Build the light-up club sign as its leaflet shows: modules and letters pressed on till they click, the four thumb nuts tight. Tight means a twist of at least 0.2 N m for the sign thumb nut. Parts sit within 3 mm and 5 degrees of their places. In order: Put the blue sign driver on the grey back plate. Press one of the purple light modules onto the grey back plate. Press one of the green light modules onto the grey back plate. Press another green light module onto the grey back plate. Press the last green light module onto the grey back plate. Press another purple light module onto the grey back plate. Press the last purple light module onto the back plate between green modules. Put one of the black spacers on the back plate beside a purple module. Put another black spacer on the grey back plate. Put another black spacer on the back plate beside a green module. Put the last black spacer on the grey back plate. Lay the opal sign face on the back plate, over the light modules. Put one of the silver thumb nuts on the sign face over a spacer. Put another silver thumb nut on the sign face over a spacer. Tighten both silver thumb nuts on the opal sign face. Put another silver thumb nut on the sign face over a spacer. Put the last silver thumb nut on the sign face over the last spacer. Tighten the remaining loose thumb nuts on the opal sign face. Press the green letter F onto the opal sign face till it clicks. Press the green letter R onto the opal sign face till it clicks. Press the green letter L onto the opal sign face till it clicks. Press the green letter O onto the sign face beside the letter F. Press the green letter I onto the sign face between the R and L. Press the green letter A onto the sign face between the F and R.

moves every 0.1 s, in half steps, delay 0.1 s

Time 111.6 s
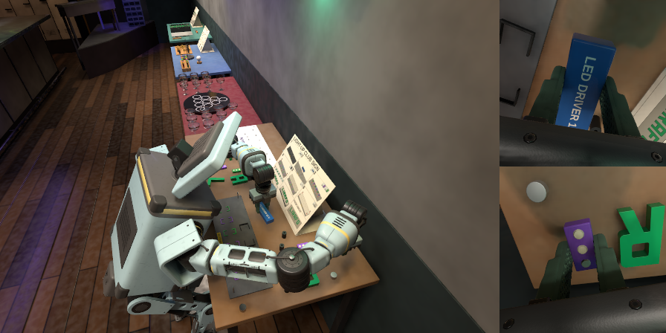C538 R579735410499600500466500594023e521683360 L503735465499600500590501543035e464690531

B485509481
L496498499 B473517463
R492492498 B464523451
B463524450
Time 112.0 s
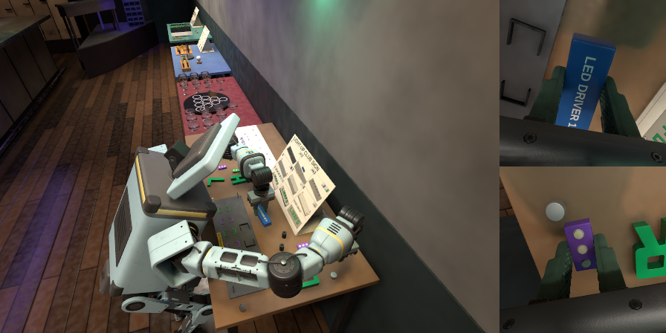C538 R564736394499600500475500597023e502683350 L494735456499600500594501534035e462691525

B470519460
B484510478
hold
hold
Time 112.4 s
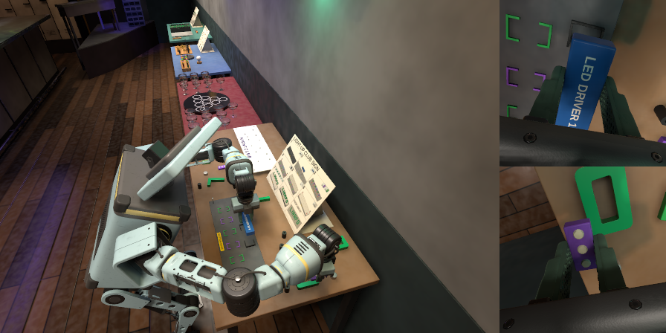C538 R550735383500600500483500599023e485683343 L485735449499600500596500527035e458690521

hold
hold
hold
hold
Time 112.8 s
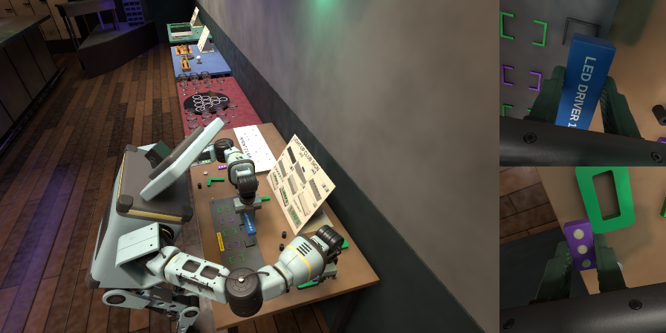C538 R551735383500600500483500598023e486683343 L486735450499600500596501527035e459690521

hold
R500500500
hold
hold
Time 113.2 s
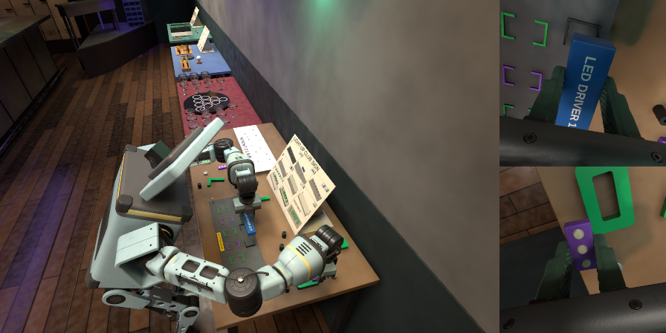C538 R551735383499600500483500598023e486683343 L486735450499600500596501527035e459690521

L496506497498500500500
L493516496494500499500
L491528496492500498500
L489536494490500498500
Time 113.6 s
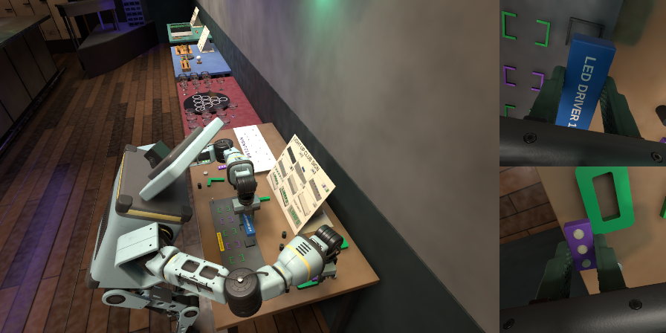C538 R551735383499600500483500598023e486683343 L485738449500600498596501527035e459693523

L493534494492500498500
L496524499
L500514500
L500508500
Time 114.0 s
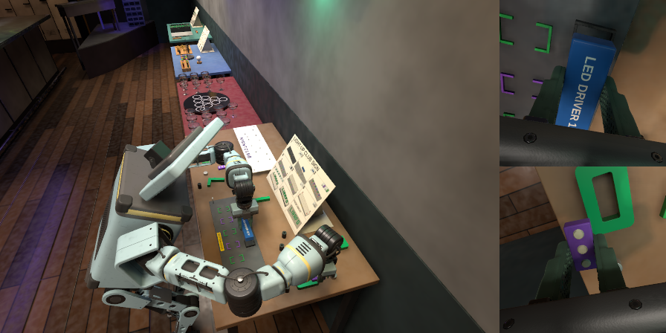C538 R551735383499600500483500598023e486683343 L483744448500600493596501527035e458698525

hold
hold
L500500500
L500504498
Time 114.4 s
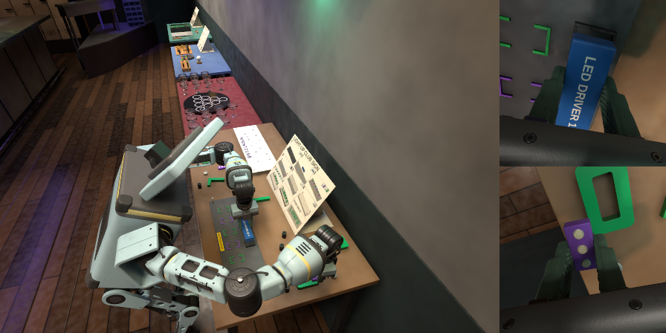C538 R551735383499600500483500598023e486683343 L484745448500600493596501527035e458698525

L500510498
L500512498
L500510500
L500510500
